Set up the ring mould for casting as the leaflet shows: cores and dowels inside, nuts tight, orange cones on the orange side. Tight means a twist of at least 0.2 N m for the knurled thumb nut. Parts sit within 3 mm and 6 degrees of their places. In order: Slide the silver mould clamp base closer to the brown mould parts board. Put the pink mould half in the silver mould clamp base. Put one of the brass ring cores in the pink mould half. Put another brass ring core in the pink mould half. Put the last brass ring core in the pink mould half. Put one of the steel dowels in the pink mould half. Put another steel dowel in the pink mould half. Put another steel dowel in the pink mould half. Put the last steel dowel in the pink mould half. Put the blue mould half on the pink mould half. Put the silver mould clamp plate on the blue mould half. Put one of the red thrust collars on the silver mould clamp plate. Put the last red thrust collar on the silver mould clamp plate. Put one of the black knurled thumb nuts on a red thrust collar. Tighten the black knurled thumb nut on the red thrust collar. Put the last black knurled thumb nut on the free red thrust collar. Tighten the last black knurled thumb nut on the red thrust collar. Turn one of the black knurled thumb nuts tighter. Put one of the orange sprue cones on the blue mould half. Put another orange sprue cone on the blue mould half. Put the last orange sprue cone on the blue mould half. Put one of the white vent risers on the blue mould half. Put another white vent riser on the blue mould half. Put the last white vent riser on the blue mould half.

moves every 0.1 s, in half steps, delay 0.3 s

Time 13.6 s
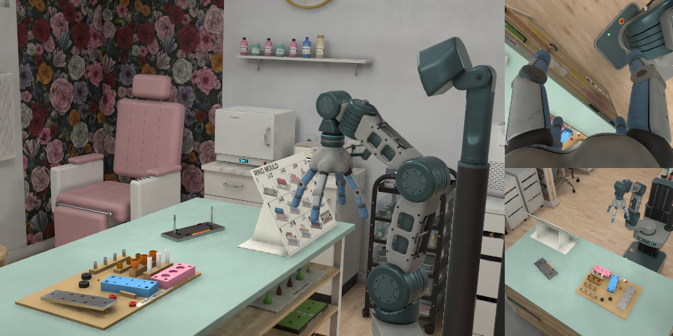C511 R551603640501600500452500412160t500407658i593500658m500593658r407500658e598574599

hold
R500496500
R500486500e500486500
R500472500e500470500
R500460500e500460500
R500450500e497458503
R500450500e495458502
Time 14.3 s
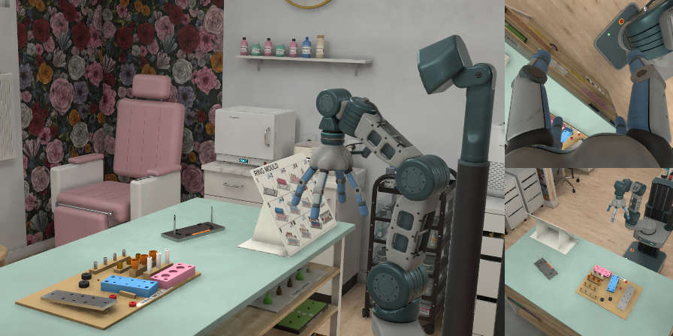C511 R551600640501600500452500412160t500407658i593500658m500593658r407500658e597573599

R500456500e498458499
R500456500e500458500
R500456500e499458502
R500460500e500460500
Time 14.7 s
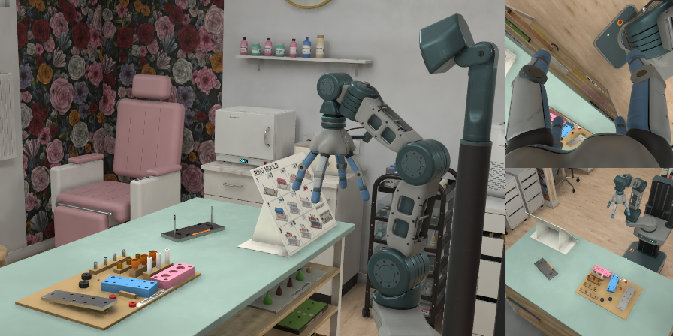C511 R551590640501600500452500412160t500407658i593500658m500593658r407500658e597564600

R500462500e501460498
R500462500e503458499
R500458500e500458500
R500458500e500458500
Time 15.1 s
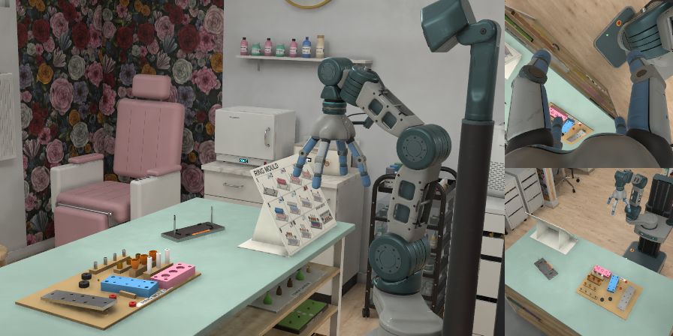C511 R551581640501600500452500412160t500407658i593500658m500593658r407500658e597555600

R498458499e500458500
R500460500e503458499
R500470500e506458496
R500484500e506472496
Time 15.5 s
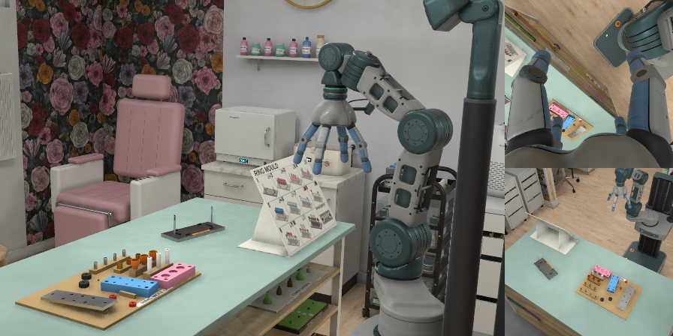C511 R551572640501600500452500412160t500407658i593500658m500593658r407500658e597546600

hold
R500498500
hold
hold
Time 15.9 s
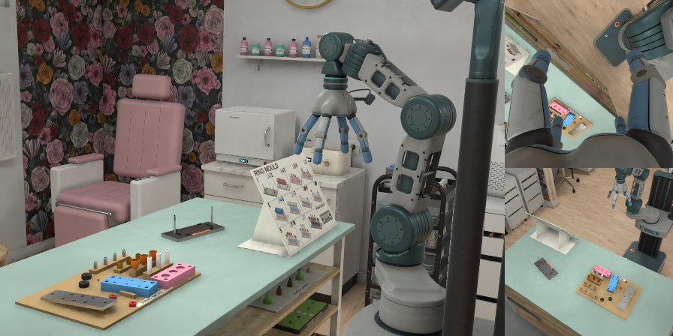C511 R551567640501600500452500412160t500407658i593500658m500593658r407500658e598538599

hold
B501500498
B502500491
B505500480
B508500469
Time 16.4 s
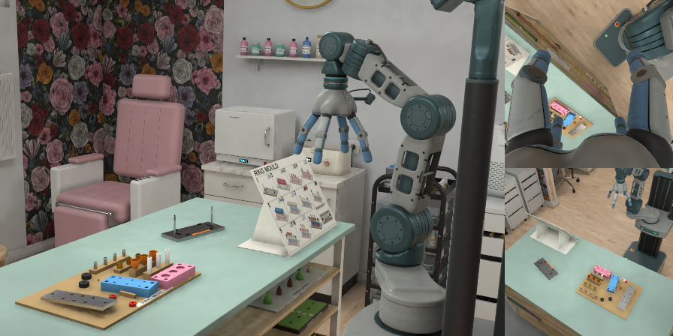C511 R551567640501600500452500412160t500407658i593500658m500593658r407500658e597538599

B510500460
R502500501 B512499451
B514499444
B516499438
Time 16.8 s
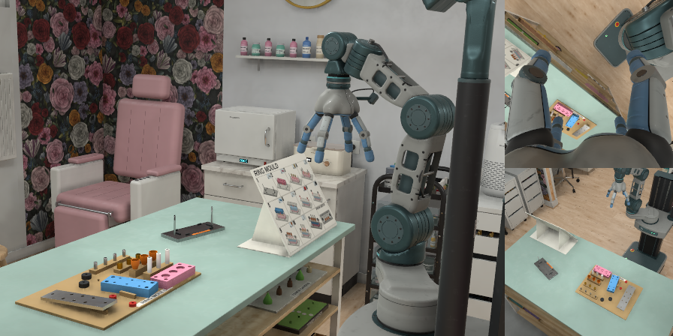C511 R553567643501600500448500414160t500407658i593500658m500593658r407500658e598538600

B517499433
B518499428
B519499425
B520498422
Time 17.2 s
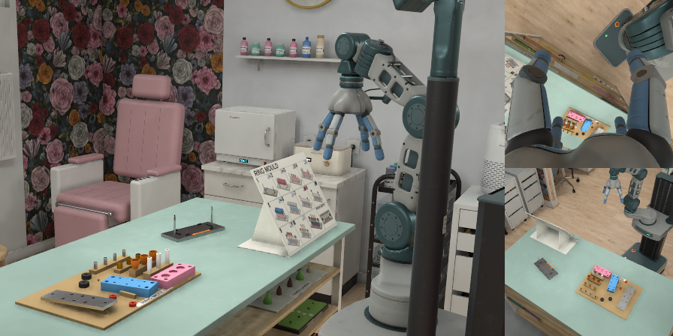C511 R562567653501600500435500424160t500407658i593500658m500593658r407500658e600538604

B520498422
B520498424
B519499427
B518499430
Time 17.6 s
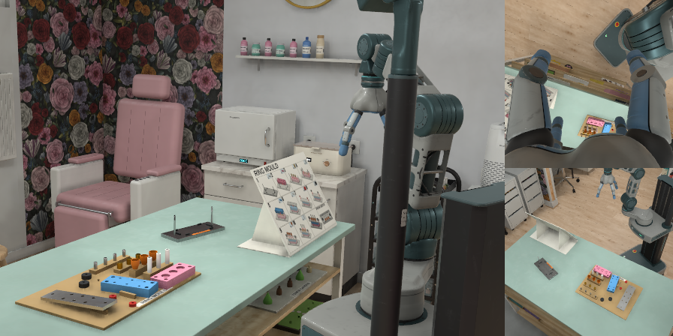C511 R580567665501600500418500443160t500407658i593500658m500593658r407500658e604538607

B517499434
B516499440
B514499448
B511499456
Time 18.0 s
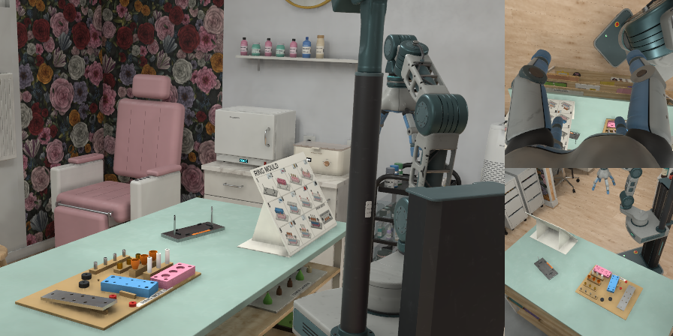C511 R598567672500600499407500463160t500407658i593500658m500593658r407500658e608538611

B509499465
B506499474
B504500484
R498498499
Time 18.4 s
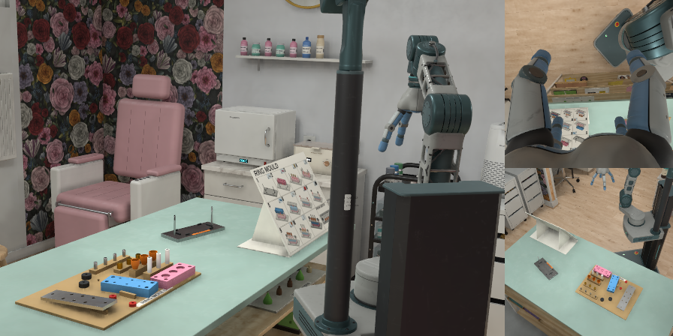C511 R611567674500600499402500478160t500407658i593500658m500593658r407500658e612538612

B502500504
B504500515
B506500527
R497502503 B509500537
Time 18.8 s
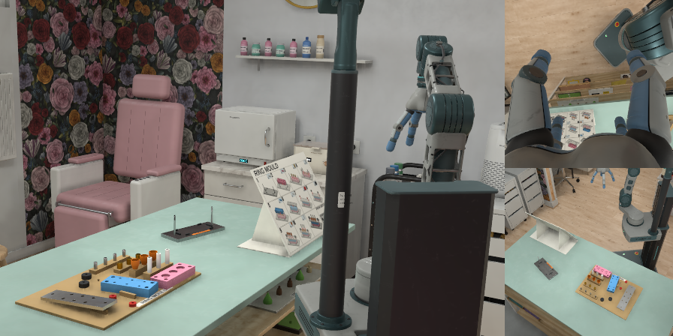C511 R617567674500600499401500485160t500407658i593500658m500593658r407500658e613538612

B512500545
B514500554
B515501562
B517501568
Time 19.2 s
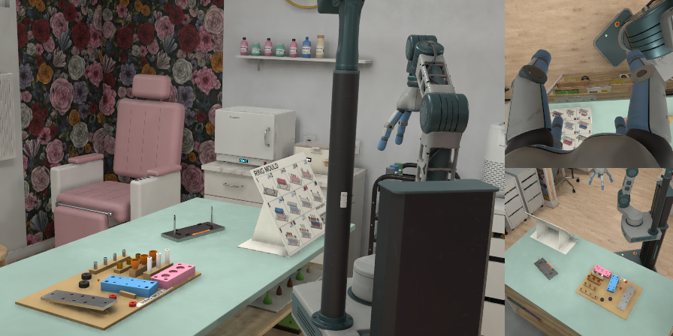C511 R610567679500600500402500478160t500407658i593500658m500593658r407500658e610538617

B519501572
B520501576
B520501579
B521501580
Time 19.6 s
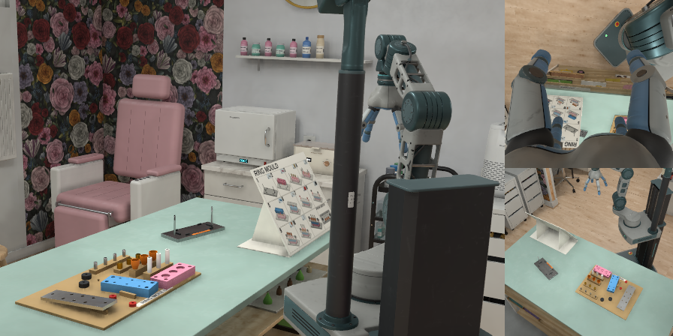C511 R590567689500600500408500461160t500407658i593500658m500593658r407500658e602538629

B521501579
B520501578
B519501574
B517501569
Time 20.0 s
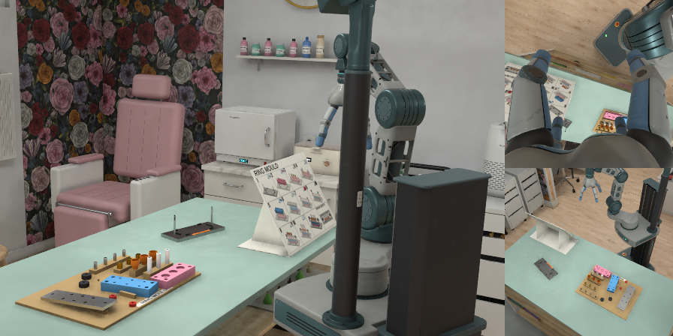C511 R563567697500600500420500440160t500407658i593500658m500593658r407500658e589538641

B516501562
B514501555
B512501546
B510501536
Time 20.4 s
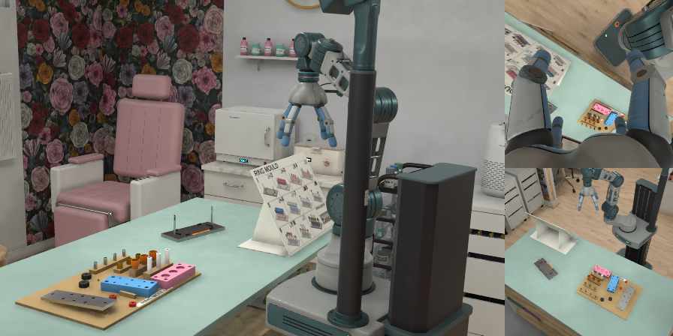C511 R536567698501600500435500424160t500407658i593500658m500593658r407500658e574538649

B507501525
B504500515
R504498499
hold
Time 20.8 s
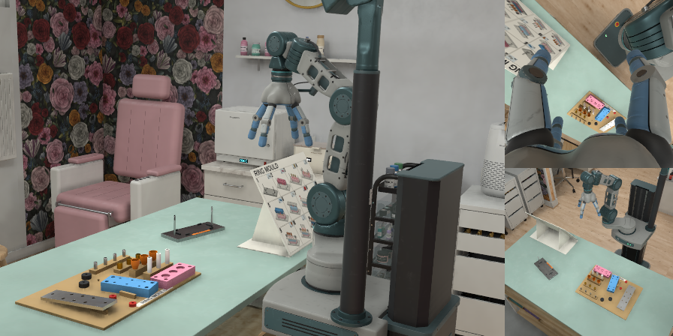C511 R519567696501600500447500415160t500407658i593500658m500593658r407500658e564538653

hold
hold
R497502501t500501500i499500500m500499500r501500500 B500500500
R492518504500502500500t500512500i488500500m500488500r512500500
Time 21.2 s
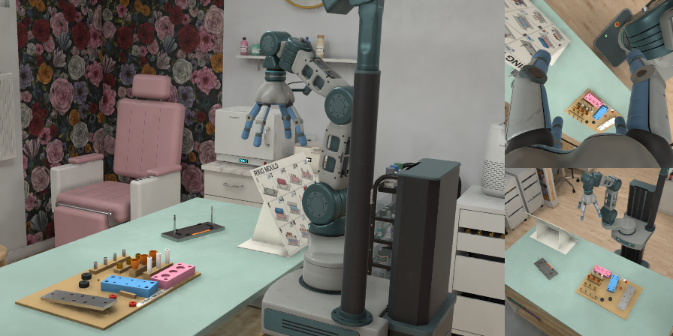C511 R516567695501600500449500414160t500407658i593500658m500593658r407500658e562538653

R483536507502506501500
R471554509502510501500t500511499i489500499m500489499r511500499
R461566514501514503500t500511499i490500499m500490499r510500499
R452578524503520503500t500512500i489500500m500489500r511500500
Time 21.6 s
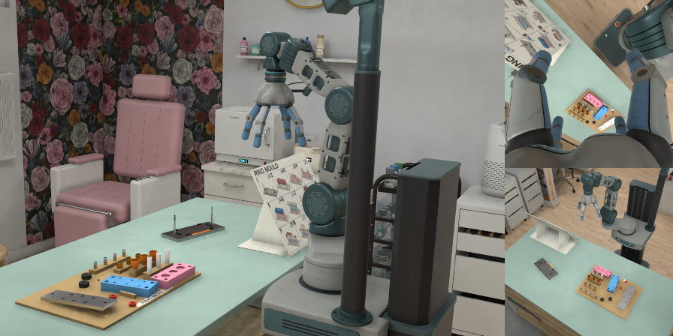C511 R516568695501600500449500414160t500411658i590500658m500590658r410500658e562538653

R450580529505522504500t500513500i488500500m500488500r512500500
R462558525505518504500t500513500i488500500m500488500r512500500
R478530516502512505500t500512500i488500500m500488500r512500500e472500490
R485516512501508503500t500512500i488500500m500488500r512500500e460502476
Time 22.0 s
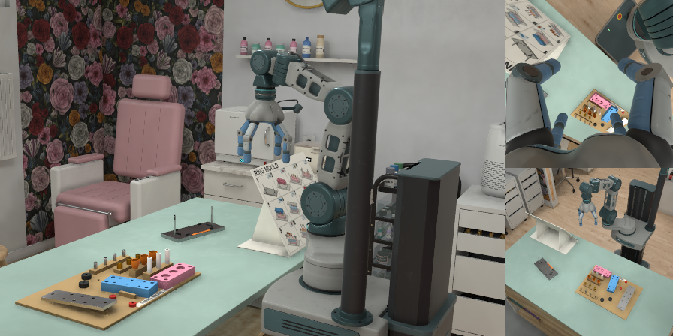C511 R509580698500600501442501419133t500425657i577500657m500577657r423500657e561538653

R487514513501506503500t500512500i488500500m500488500r512500500e439506462
R484514509502506501500t500512500i488500500m500488500r512500500e423506448
R485512506502506501500t500512500i488500500m500488500r512500500e419504447
R488510504502506501500t500512500i488500500m500488500r512500500e422502450
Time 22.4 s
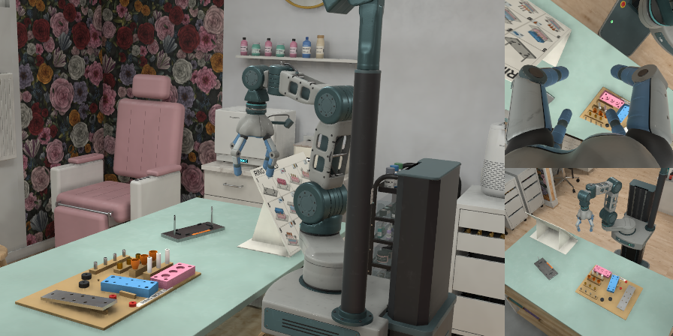C511 R502591703498600503432501426099t500443657i561500658m500561658r439500658e554538652

R492508506502506501500t500512500i488500500m500488500r512500500e435500461
R491508508502506501500t500512500i488500500m500488500r512500500e457500477
R485512514504510501500t500512500i487500500m500487500r513500500e471498492
R461532533503520503500t500505500i487500500m500487500r513500500e467494516
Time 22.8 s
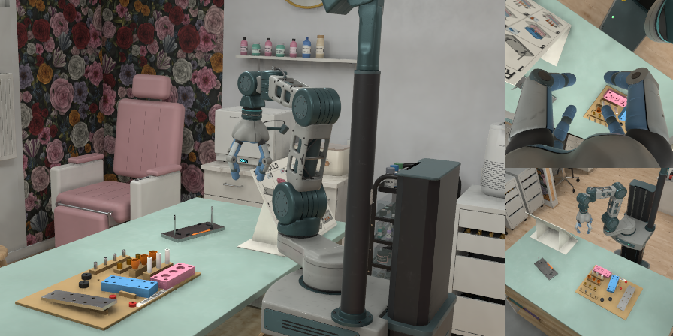C511 R499595705497600503430500429073t500457657i548500658m500548658r452500658e538539642

R438552551504530506500t500505500i489500500m500489500r511500500
R426558561504534506500t500505499i494500498m500494498r506500498
R425554565506536506500t500515494i484500492m500484492r516500492
R424546569508538509500t500505498i491500497m500491497r509500497
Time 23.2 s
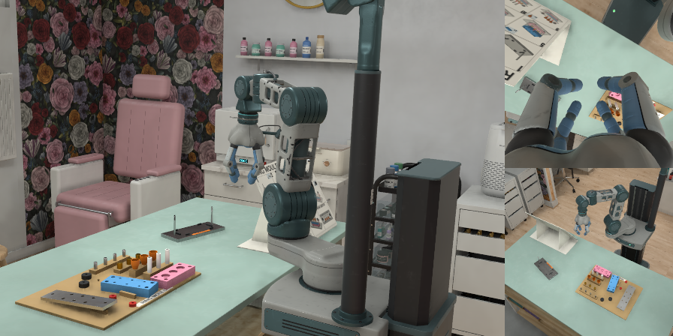C511 R494599709496600505423500436040t500472658i532500658m500532658r468500658e530538642

R422542573507538511500t500507497i484500494m500484494r516500494
R423540575505538510500t500496502i504500502m500504502r496500502
R427540578504536512500t500493504i509500505m500509505r491500505
R425538582504534512500t500492503m500511505
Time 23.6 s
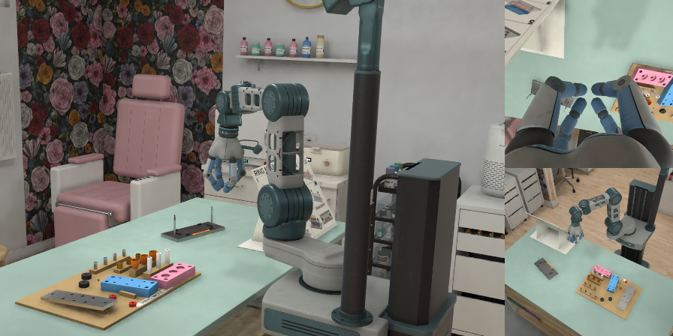C511 R478611723493599509409498458015t500483654i518500653m500518653r482500653e520538655

R423536582504532512500
R422538581503530510500t500499500i503500501r497500501
R423540577503528510500
R430544575503526510500
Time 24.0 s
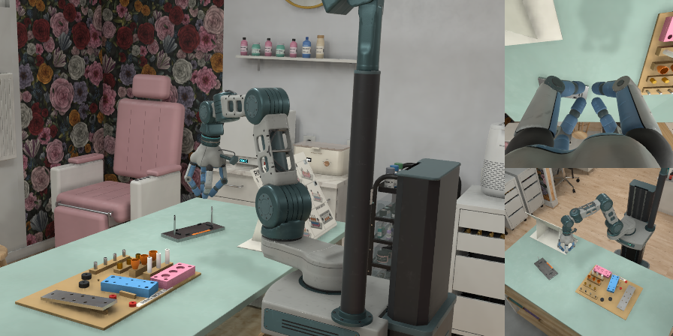C511 R463619739489598514402492483026t500477657i522500657m500522656r478500657e508543670

R440546570503522510500
R453548558504516508500
R465548545502510505500
R475540530
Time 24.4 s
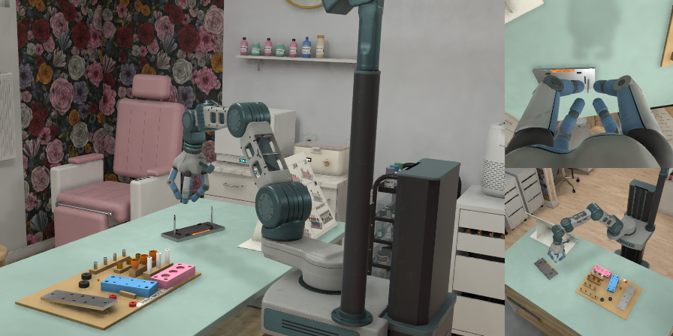C511 R447628756487598517401486503029t500476657i525500658m500524657r475500658e497555686

R483530518
R491516508
hold
hold
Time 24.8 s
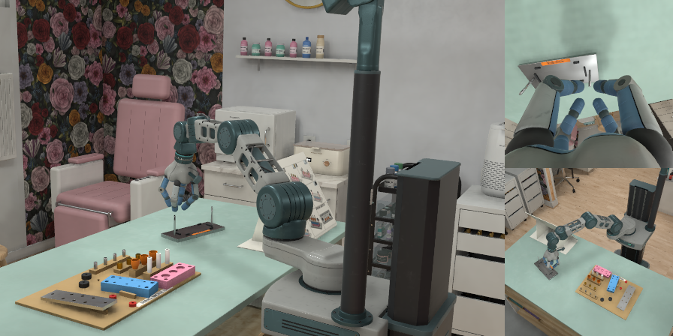C511 R440636765486597519402483512029t500476657i525500658m500524657r475500658e491568695

R500502500
R497514501
R497530501
R498544499
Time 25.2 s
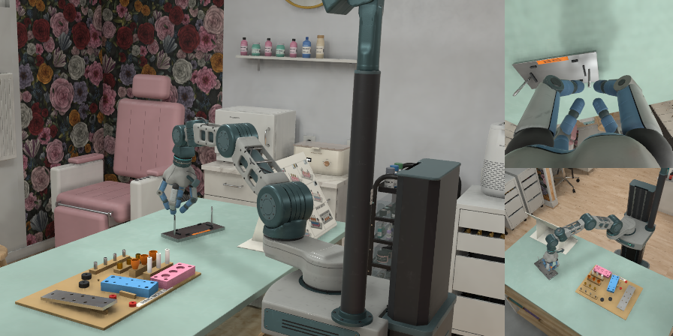C511 R438639767485597519402483511029t500476657i525500658m500524657r475500658e490570696

R498550499
R500548500
R502542501
R502532501
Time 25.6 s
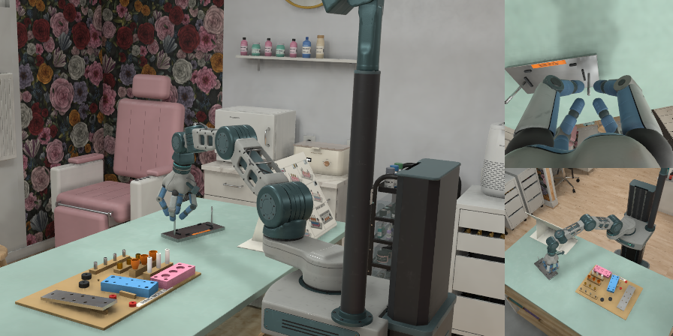C511 R438646767485597519402483511029t500476657i525500658m500524657r475500658e490571696

R500524500
R498514499
hold
hold
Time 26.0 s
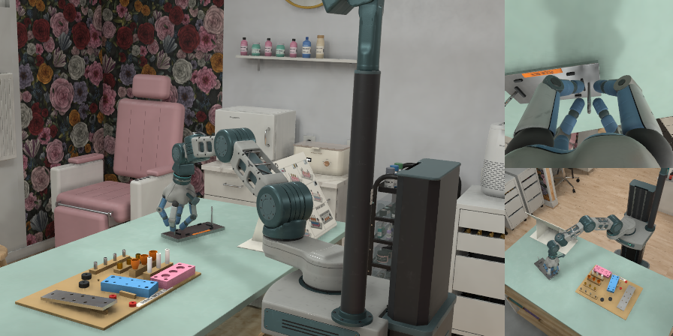C511 R438654767485597519402483511029t500476657i525500658m500524657r475500658e489574697

hold
Rt500504500i495500500m500496500r505500500
hold
Rt500504500i494500500m500496500r506500500
Rt500504500i494500500m500496500r506500500
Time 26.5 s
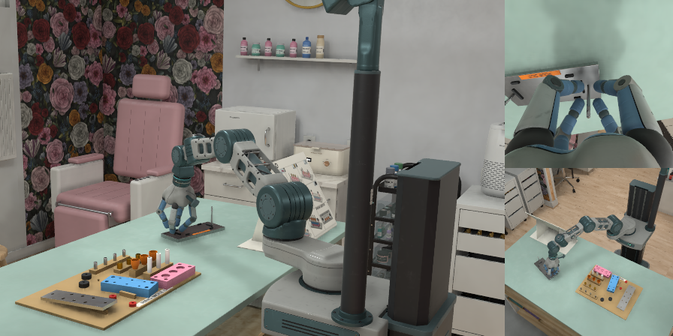C511 R438656767485597519402483511029t500476657i525500658m500524657r475500658e488574697

Rt500504500i494500500m500496500r506500500
Rt500505500i494500500m500496500r506500500
Rt500505500i494500499m500496500r506500499
Rt500505500i494500499m500496500r506500499
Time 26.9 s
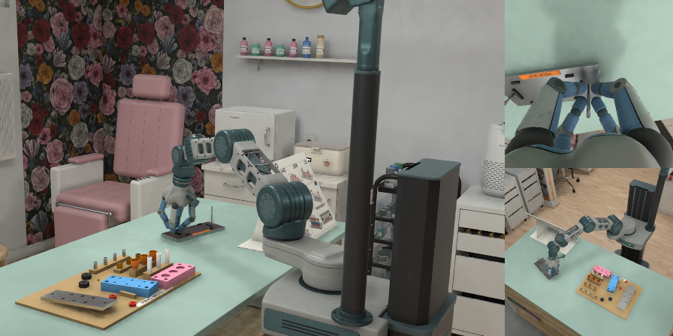C511 R438656767485597519402483511018t500481657i517500658m500519657r483500658e488574697

Rt500505500i495500500m500496500r505500500
Rt500505500i498500500m500495500r500500499
R500500500t500506500i500500499m500495500r500500499
Rt500500499m500494499
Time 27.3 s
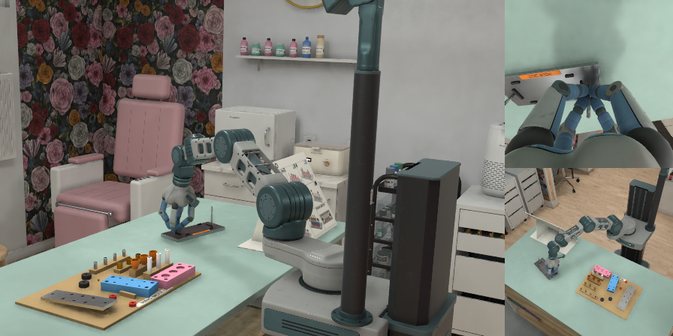C511 R438656767485597519402483511008t500487658i511500658m500514657r488500658e488574697

Rt500502499i497500499m500498499r502500499
Rt500511494i484500492m500485491r515500492
R501500496t500521488i472500482m500473482r527500482
R503500491t500526482i465500473m500466473r535500474
R507498479t500524483i467500474m500466473
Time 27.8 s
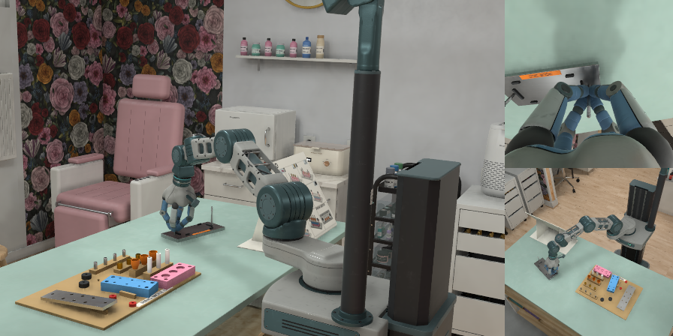C511 R438656767485597519402483511004t500489658i512500657m500511658r487500658e488574697

R512498466t500523485i468500476m500465473
R512498453500500500500t500521486i469500475
R511498443t500522485m500466474r536500473
R508498433
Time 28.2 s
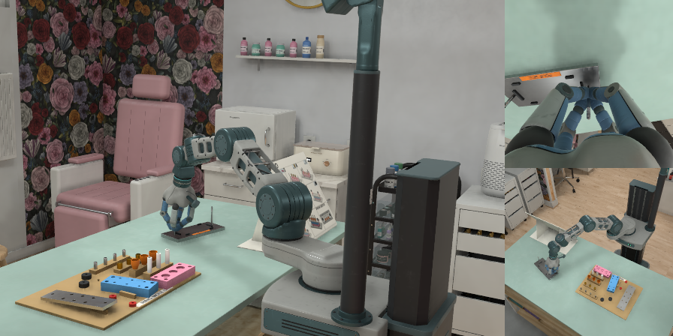C511 R438656766485597520402482512000t500493656i506500656m500511657r488500658e489572696

R505498424r536500472
R505498417i470500476m499468475
R506498413
R506498413m499469476
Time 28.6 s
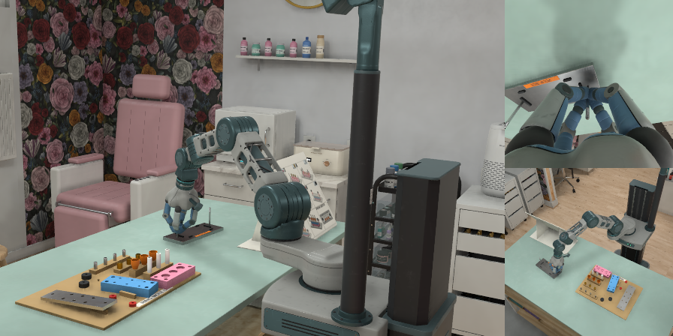C511 R442656757484597521402482512000t500492656i505500655m500509657r487500658e491563690

R504498415m499469476r538499471
R505498417t500524484m500468474r538499470
R508498416m500467474r538499470
R508500414r538499471
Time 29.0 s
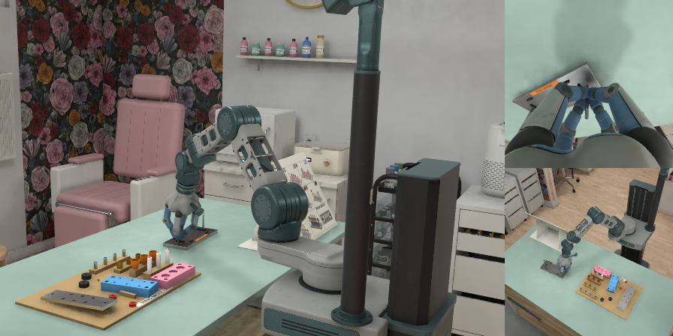C511 R443656745484596521402482512000t500491657i506500655m500509657r487500659e492555680

R506500413m500468475r538499470
R505502417m500467474r538499470
R503502425r538499470
R502502433r538499471
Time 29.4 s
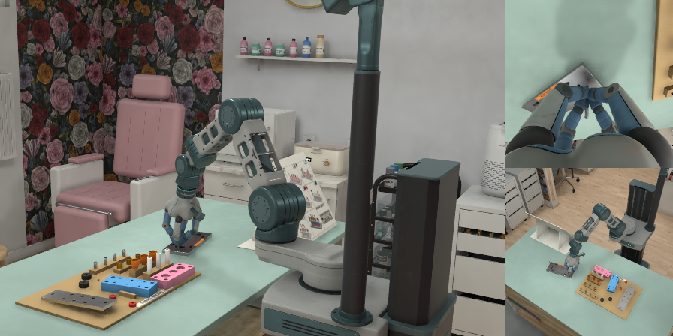C511 R445656728484596521402481512000t500491657i506500655m500509657r486500659e493549670

R500502439r538499471
R500502445r538499470
R498502455r538499470
R498502468r538499470
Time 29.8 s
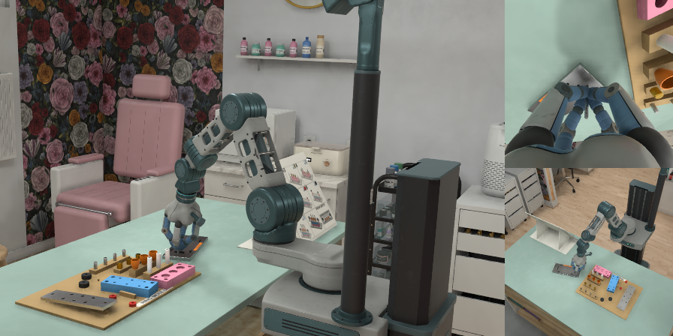C511 R446656716484596521402482512000t500490657i506500655m500509657r487500659e494545662

Rm500468475r538499470
Rr538499470
Rm500469476r538499471
Rm500468475r538499471
